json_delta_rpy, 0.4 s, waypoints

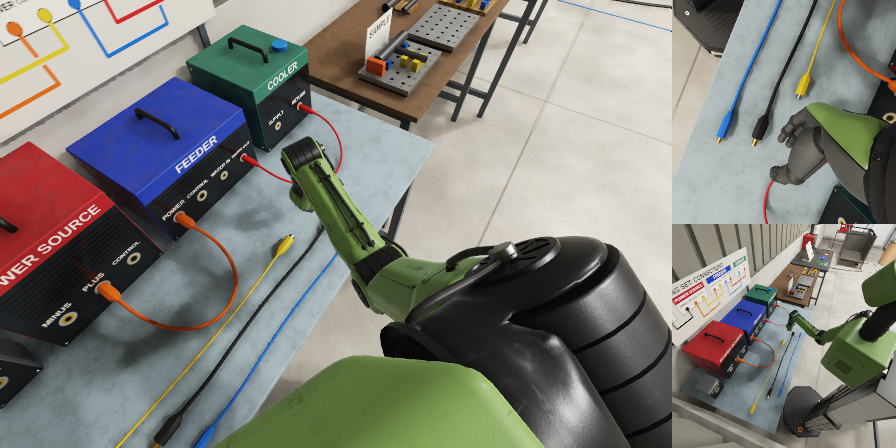R 560 -289 124, 29 -69 -67, 1 70 -71, 39, tips 15 20 124, 24 73 125, 7 73 125, -10 40 66. Base. Head -33 58. Camera 108 -38 800, 44 -29 -85, -55 -84 0

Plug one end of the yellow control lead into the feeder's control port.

{"arm": {"position": {"x": -5.6, "y": 37.0, "z": -15.2}, "rotation": {"roll": 12.2, "pitch": -12.6, "yaw": -20.7}, "thumb": {"thumb_x": 0.4, "thumb_y": -0.7, "thumb_z": -0.1}, "index": {"index_x": 0.0, "index_y": 0.7, "index_z": 0.0}, "middle": {"middle_x": 0.4, "middle_y": 0.0, "middle_z": -0.1}, "ring": {"ring_x": 0.0, "ring_y": 0.1, "ring_z": -0.1}}, "base": {"forward": 0.3, "left": 0.0, "turn_left": 0.0}}
